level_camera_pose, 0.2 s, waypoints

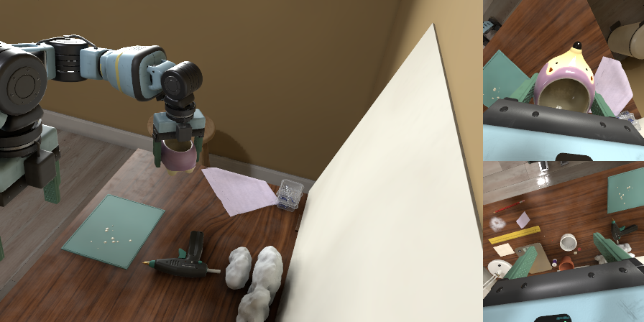R -230 454 477, 0 100 0, 27 0 96, 110. L -72 664 961, 0 100 0, 91 0 41, 87. Camera 753, 7 56 83, 99 -13 0
R443614369500600500527500596110 L482666490500600500591500541087

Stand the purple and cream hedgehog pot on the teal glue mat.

R443613369 L477666483500600500594500534070
